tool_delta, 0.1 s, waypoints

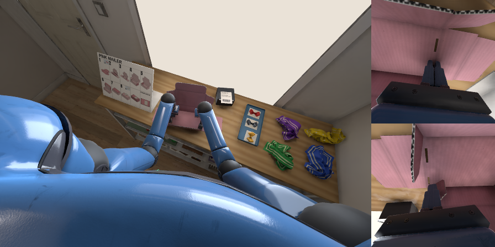R 107 778 476, 5 92 39, -100 4 2, 0. L -87 807 498, 4 98 19, -98 0 21, 7. Camera 824, 0 88 47, 100 0 0

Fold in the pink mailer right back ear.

R507479498493502475500 L502499506501500500499
